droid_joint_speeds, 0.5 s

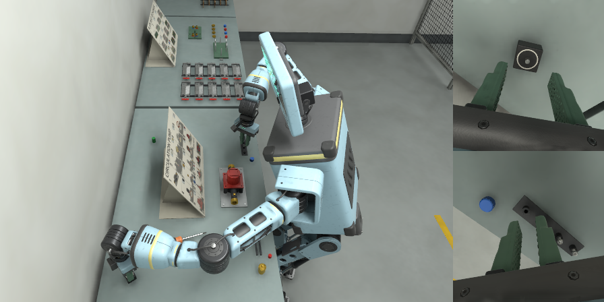R joints 141 48 -126 139 -89 65 10, 330 -198 72, -1 4 -100, 96 -27 -2, 18. L joints 104 60 -79 57 85 -89 52, 550 573 64, -1 0 -100, -82 57 1, 50. Torso joints 427. Base. Camera 88 1047 1260, 18 -69 -70, -95 -30 4

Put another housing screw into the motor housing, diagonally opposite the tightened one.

[-0.19, 0.22, 0.05, -0.03, -0.17, 0.14, -0.41, 0.83, -0.01, -0.01, 0.00, -0.01, 0.00, 0.01, 0.00, 0.55, 0.004, 0.000, 0.000, 0.000]
